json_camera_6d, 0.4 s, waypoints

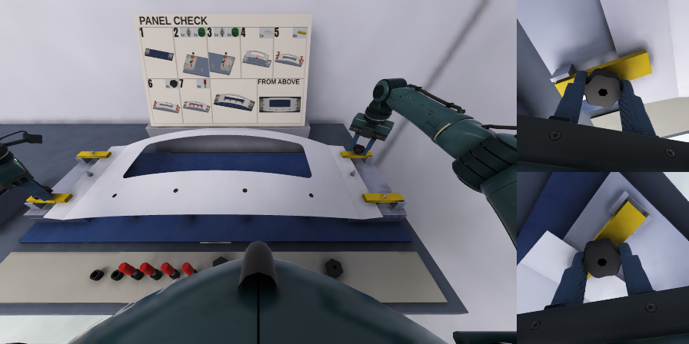R 368 -83 634, 1 70 72, 79 44 -43, 35. L -620 59 494, 1 70 72, 84 39 -39, 35. Base. Head 0 46. Camera 494, 0 -70 -72
{"right": {"position": [0.368, -0.083, 0.634], "rotation": [0.616, -0.568, 0.546, 0.788, 0.438, -0.433], "gripper": 0.035}, "left": {"position": [-0.620, 0.059, 0.494], "rotation": [0.549, -0.604, 0.578, 0.836, 0.387, -0.389], "gripper": 0.035}, "base": [0.000, 0.000, 0.000], "head": [0.000, 0.798]}

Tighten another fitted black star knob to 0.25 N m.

{"right": {"position": [0.368, -0.082, 0.634], "rotation": [0.702, -0.514, 0.492, 0.712, 0.501, -0.492], "gripper": 0.000}, "left": {"position": [-0.621, 0.059, 0.494], "rotation": [0.640, -0.558, 0.527, 0.768, 0.455, -0.451], "gripper": 0.000}, "base": [0.000, 0.000, 0.000], "head": [0.000, 0.798]}
